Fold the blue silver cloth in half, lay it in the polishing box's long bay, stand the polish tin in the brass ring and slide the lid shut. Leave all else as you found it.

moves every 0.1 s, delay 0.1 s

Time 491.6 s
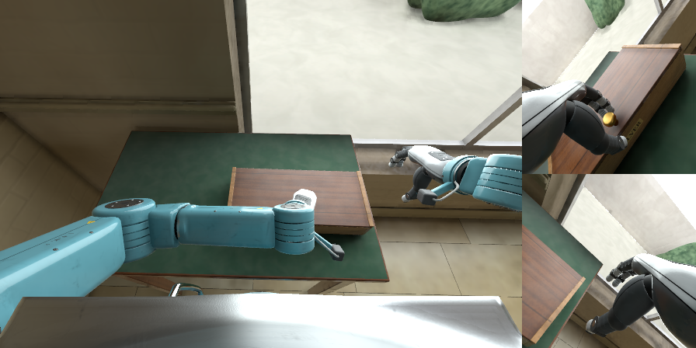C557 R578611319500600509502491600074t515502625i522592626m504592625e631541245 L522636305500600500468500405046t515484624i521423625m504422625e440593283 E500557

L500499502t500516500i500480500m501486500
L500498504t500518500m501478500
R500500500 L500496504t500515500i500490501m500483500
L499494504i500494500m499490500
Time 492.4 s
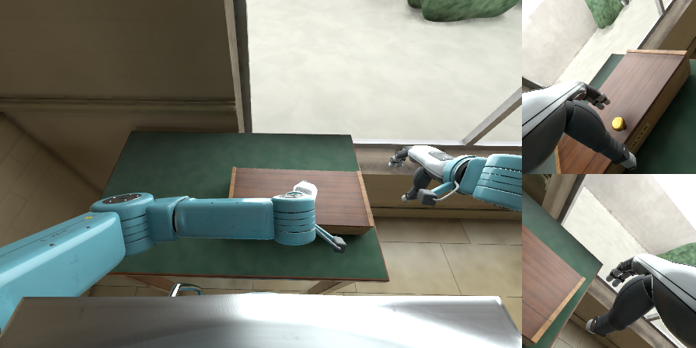C557 R578611319500600509502491600074t515502625i522592626m504592625e631541245 L521630307500600500467500405094t515508624i521399625m504399625e440591284 E500557

L495477503
L493479503500501501500
L490481504e493491509
L487481505500502500500
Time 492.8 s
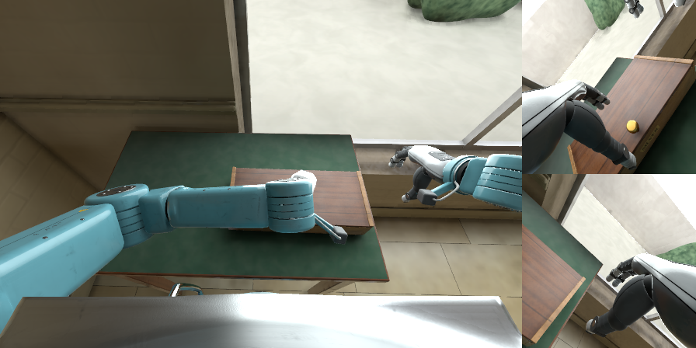C557 R578611319500600509502491600074t515502625i522592626m504592625e631541245 L518620308500600500467500406094t515508624i521399625m504399625e439588287 E500557

L483482505500503500500
L480484504500503500500
L479486504500503500500
L479487504500504501500
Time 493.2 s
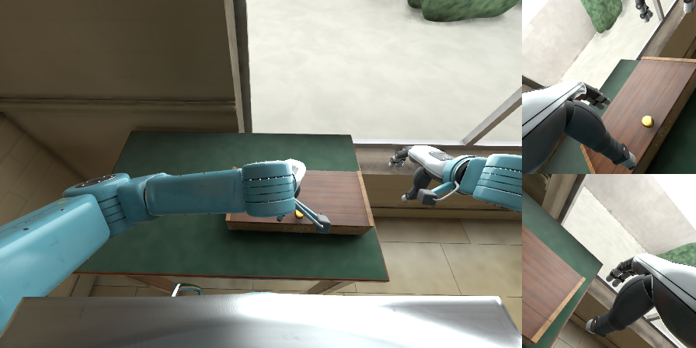C557 R578611319500600509502491600074t515502625i522592626m504592625e631541245 L511613310500600500463500407094t515508624i521399625m504399625e432585290 E500557

L479488505500504501500
L480490505499503500500
L483492504499503500500
L486494503500503500500
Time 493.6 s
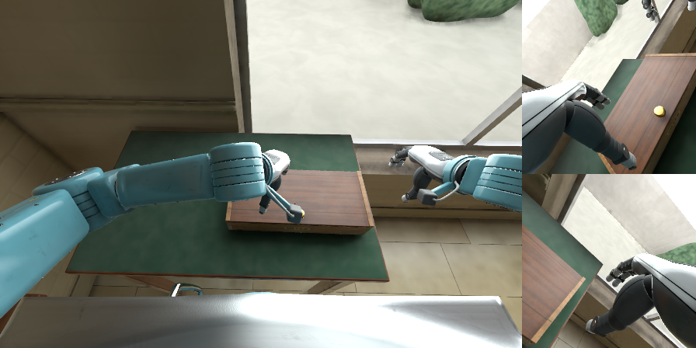C557 R578611319500600509502491600074t515502625i522592626m504592625e631541245 L502608312500600500458500409094t515508624i521399625m504399625e423583291 E500557

L490496502
hold
hold
hold
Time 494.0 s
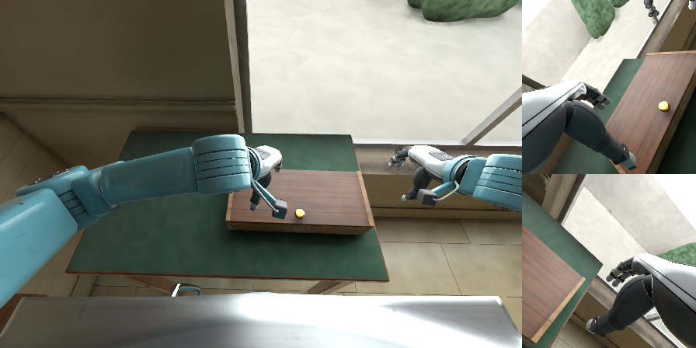C557 R578611319500600509502491600074t515502625i522592626m504592625e631541245 L499607313500600500456500410094t515508624i521399625m504399625e418581290 E500557

hold
hold
hold
hold
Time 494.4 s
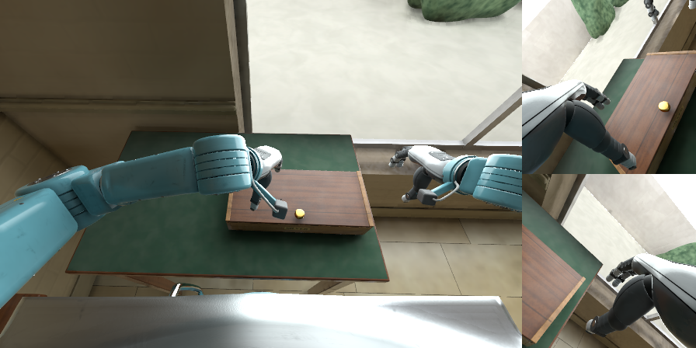C557 R578611319500600509502491600074t515502625i522592626m504592625e631541245 L499607313500600500456500410094t515508624i521399625m504399625e418581290 E500557

hold
hold
hold
hold
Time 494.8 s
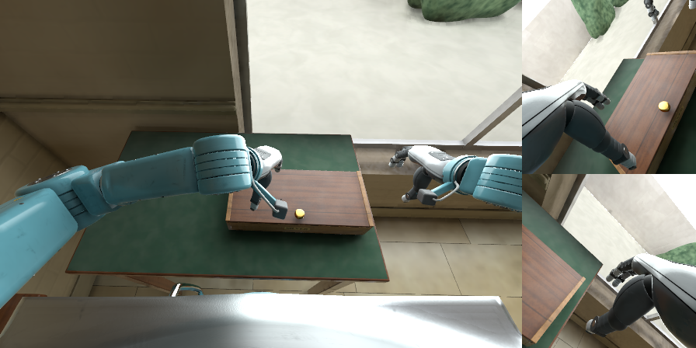C557 R578611319500600509502491600074t515502625i522592626m504592625e631541245 L499607313500600500456500410094t515508624i521399625m504399625e418581290 E500557

done
